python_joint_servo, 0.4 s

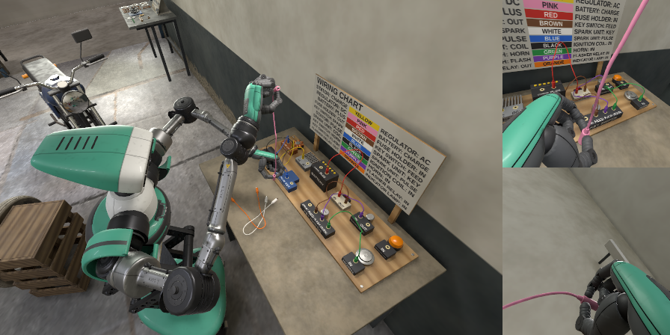R joints 122 34 -74 95 10 -16 49, 572 53 621, 91 42 0, -27 58 77, 0, tips 18 36 106, 19 56 107, 6 45 62, -10 43 56, -22 42 51. L joints 115 61 -100 118 68 -41 94, 560 88 206, 12 -67 -73, -98 -18 0, 1, tips 18 -35 106, 18 -56 108, 6 -45 63, -10 -43 56, -22 -42 51. Torso joints 205. Base. Camera 449 -583 984, 2 70 -72, 99 -12 -8
right.servo_j([2.123, 0.600, -1.295, 1.663, 0.174, -0.282, 0.849])
right.gripper.move(0.000)
right.move_thumb(0.018, 0.036, 0.106)
right.move_index(0.019, 0.056, 0.107)
right.move_middle(0.006, 0.045, 0.062)
right.move_ring(-0.010, 0.043, 0.056)
right.move_little(-0.022, 0.042, 0.051)
left.servo_j([2.012, 1.073, -1.753, 2.051, 1.193, -0.722, 1.646])
left.gripper.move(0.001)
left.move_thumb(0.018, -0.035, 0.106)
left.move_index(0.018, -0.056, 0.108)
left.move_middle(0.006, -0.045, 0.063)
left.move_ring(-0.010, -0.043, 0.056)
left.move_little(-0.022, -0.042, 0.051)
torso.move(0.205)
base.move(0.000, 0.000, 0.000)

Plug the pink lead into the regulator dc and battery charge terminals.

right.servo_j([1.899, 0.640, -1.137, 1.806, 0.059, -0.402, 1.003])
right.move_thumb(0.019, 0.052, 0.098)
right.move_index(0.023, 0.039, 0.093)
left.servo_j([2.062, 1.096, -1.728, 2.112, 1.047, -0.795, 1.683])
left.gripper.move(0.000)
left.move_thumb(0.019, -0.046, 0.101)
left.move_index(0.020, -0.045, 0.102)
left.move_ring(-0.011, -0.043, 0.056)
left.move_little(-0.021, -0.042, 0.051)
